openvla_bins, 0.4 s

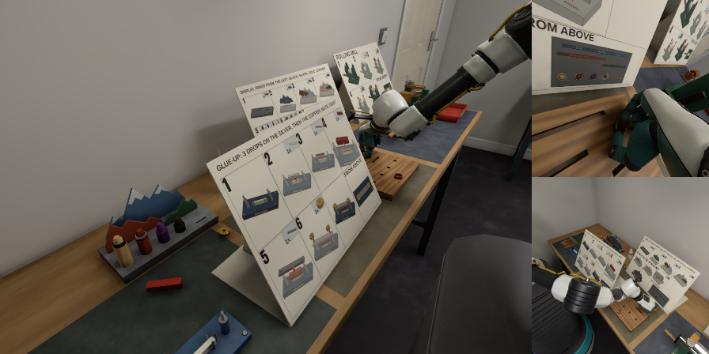R 323 -72 957, 4 85 52, 4 -52 85, 8, tips 18 30 106, 18 63 107, 7 43 71, -10 40 63, -21 40 56. Base. Camera 1345, -4 -85 -52

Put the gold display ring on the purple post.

127 120 124 128 128 128 0 128 128 128 128 128 128 128 128 126 128 128 126 128 127 127 128 128 128
